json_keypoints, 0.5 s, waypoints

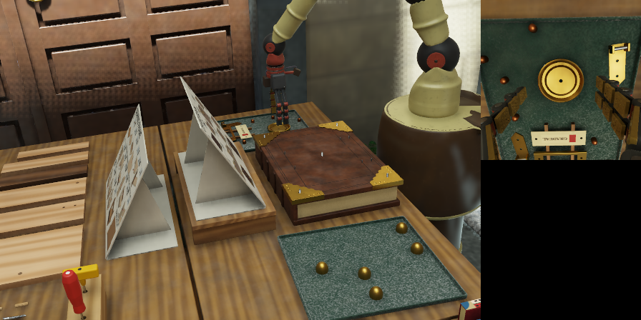R 400 -416 920, 0 1 -100, 21 98 1, 110. Base. Camera 1263 1250 1720, -34 -82 -46, -91 42 -7
{"arm": {"points": [400.5, -416.9, 1039.7, 386.3, -479.4, 919.2, 413.7, -352.6, 920.1]}, "base": [0.0, 0.0, 0.000]}

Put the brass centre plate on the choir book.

{"arm": {"points": [400.0, -416.0, 1002.0, 386.8, -476.4, 881.9, 413.1, -354.9, 882.1]}, "base": [0.2, 0.0, 0.000]}
